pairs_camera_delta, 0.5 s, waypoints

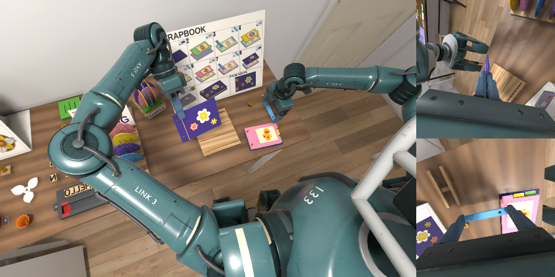R 255 -117 786, -4 36 93, 31 89 -33, 93. L -81 -72 573, 26 79 55, -41 -42 81, 2. Base. Camera 1596, 4 -36 -93

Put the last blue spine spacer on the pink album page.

R: position x=-57 y=+87 z=-40 rotation rx=-0.5 ry=+1.7 rz=+4.1 grip=-13 | L: position x=+0 y=+0 z=+0 grip=-1
